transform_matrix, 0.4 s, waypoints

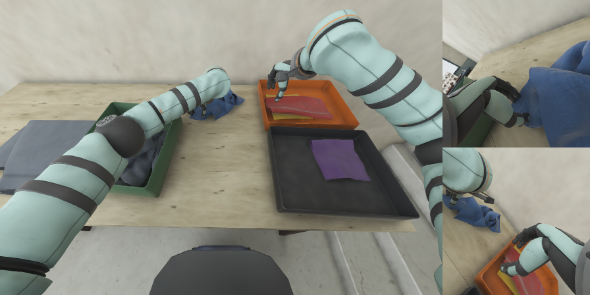R 609 -162 962, 9 2 -100, 98 17 9, 43, tips 13 11 104, 18 67 105, 3 67 105. L 672 97 814, 1 1 -100, -44 -90 -1, 34, tips 13 -16 104, 18 -63 105, 3 -63 105. Base. Head 0 40. Camera 213 -1 1238, 56 0 -83, 0 -100 0
right matrix: -0.171 0.981 0.088 0.609 0.985 0.170 0.020 -0.162 0.005 0.091 -0.996 0.962; gripper: 0.043; thumb: 0.013 0.011 0.104; index: 0.018 0.067 0.105; middle: 0.003 0.067 0.105
left matrix: 0.900 -0.437 0.009 0.672 -0.437 -0.900 0.010 0.097 0.004 -0.012 -1.000 0.814; gripper: 0.034; thumb: 0.013 -0.016 0.104; index: 0.018 -0.063 0.105; middle: 0.003 -0.063 0.105
base: 0.000 0.000 0.000
head: 0.000 0.699

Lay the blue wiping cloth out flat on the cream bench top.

right matrix: -0.171 0.981 0.088 0.609 0.985 0.170 0.019 -0.162 0.004 0.090 -0.996 0.962; gripper: 0.044; thumb: 0.013 0.012 0.104
left matrix: 0.895 -0.445 0.010 0.672 -0.445 -0.895 0.020 0.097 -0.001 -0.022 -1.000 0.812; gripper: 0.024; thumb: 0.012 -0.023 0.105; index: 0.018 -0.058 0.106; middle: 0.003 -0.057 0.105
base: 0.000 0.001 0.000
